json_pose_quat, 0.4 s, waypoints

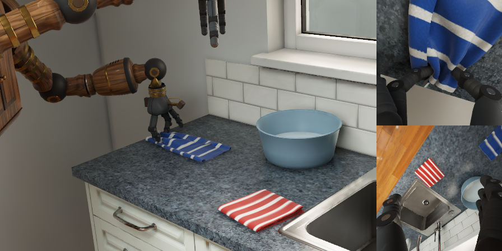R 685 30 446, 0 0 -100, 0 100 0, 126, tips 0 -75 145, 23 74 147, 0 74 147, -23 74 147. L 487 505 17, 1 1 -100, -45 -89 -1, 28, tips 0 29 143, 23 -95 135, 0 -17 142, -23 -96 134. Camera 682 -1374 718, -5 94 -34, 100 3 -8
{"right": {"position": [0.685, 0.030, 0.446], "rotation": [0.000, 0.000, -1.000, 0.000], "gripper": 0.126, "thumb": [0.000, -0.075, 0.145], "index": [0.023, 0.074, 0.147], "middle": [0.000, 0.074, 0.147], "ring": [-0.023, 0.074, 0.147]}, "left": {"position": [0.487, 0.505, 0.017], "rotation": [0.006, -0.972, 0.234, -0.001], "gripper": 0.028, "thumb": [0.000, 0.029, 0.143], "index": [0.023, -0.095, 0.135], "middle": [0.000, -0.017, 0.142], "ring": [-0.023, -0.096, 0.134]}}

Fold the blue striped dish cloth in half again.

{"right": {"position": [0.686, 0.031, 0.445]}, "left": {"position": [0.487, 0.506, 0.014], "rotation": [0.010, -0.972, 0.233, -0.002], "gripper": 0.018, "thumb": [0.000, 0.018, 0.143], "index": [0.023, -0.086, 0.141], "middle": [0.000, -0.018, 0.145], "ring": [-0.023, -0.086, 0.141]}}
